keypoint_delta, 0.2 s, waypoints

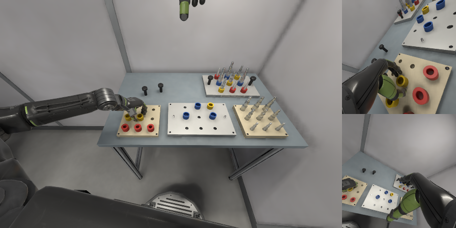R 33 56 326, 0 100 0, 18 0 98, 96, tips 15 -12 123, 21 106 124, 4 106 125, -13 107 122, -28 104 102. L -161 508 403, 1 100 0, -54 1 -84, 41, tips 15 -18 124, 24 -75 125, 7 -75 125, -10 -41 66, -21 -39 60. Base. Camera 551, 0 77 63, 100 0 0

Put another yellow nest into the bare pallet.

R500500500t500500500 L500503500505501507496501494t500496500i500505500m500505500r500500500l500500499 B500500500
